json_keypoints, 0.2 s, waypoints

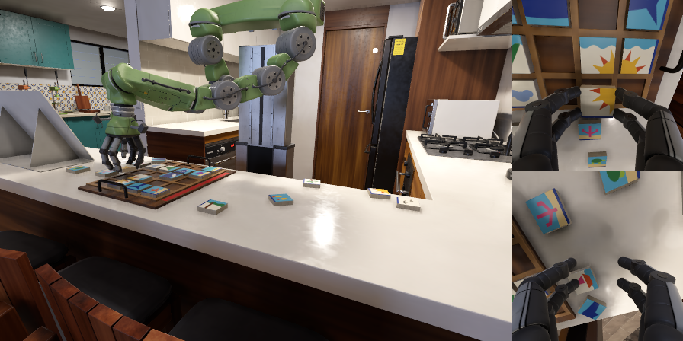R 429 -324 1014, 0 1 -100, -32 -95 -1, 60, tips 18 -38 147, 18 38 146, -18 38 147, -18 -37 147. L 552 -179 1010, 7 -5 -100, 100 0 7, 47, tips 18 32 146, 18 -31 146, -18 -32 146, -18 31 146. Base. Camera 1122 546 1225, -87 -42 -26, -44 90 2
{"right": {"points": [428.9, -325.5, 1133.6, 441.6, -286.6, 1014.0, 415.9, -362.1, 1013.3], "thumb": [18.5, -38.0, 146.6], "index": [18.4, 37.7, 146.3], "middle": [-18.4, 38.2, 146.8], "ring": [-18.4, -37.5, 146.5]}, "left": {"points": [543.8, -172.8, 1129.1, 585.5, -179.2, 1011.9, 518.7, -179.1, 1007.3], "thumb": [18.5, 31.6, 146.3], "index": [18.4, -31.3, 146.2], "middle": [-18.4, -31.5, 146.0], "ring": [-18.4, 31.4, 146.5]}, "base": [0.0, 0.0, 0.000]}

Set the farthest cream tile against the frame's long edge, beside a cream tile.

{"right": {"points": [428.9, -325.1, 1133.8, 441.7, -286.1, 1014.1, 415.9, -361.9, 1013.4], "thumb": [18.5, -38.2, 146.6], "index": [18.4, 38.0, 146.3], "middle": [-18.4, 38.0, 146.8], "ring": [-18.4, -37.8, 146.6]}, "left": {"points": [544.4, -170.4, 1129.3, 578.7, -176.7, 1011.5, 526.6, -176.7, 1007.9], "thumb": [18.5, 21.1, 143.9], "index": [18.4, -14.6, 142.6], "middle": [-18.4, -15.7, 142.4], "ring": [-18.4, 14.8, 142.8]}}
